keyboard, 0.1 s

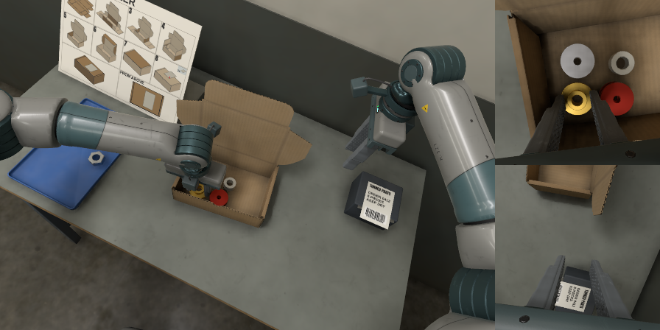R 313 571 370, -5 100 1, 27 0 96, 39. L -20 781 365, 4 99 13, 96 0 -29, 38. Camera 806, 12 86 49, 99 -14 0

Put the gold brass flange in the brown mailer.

L> r5 x1
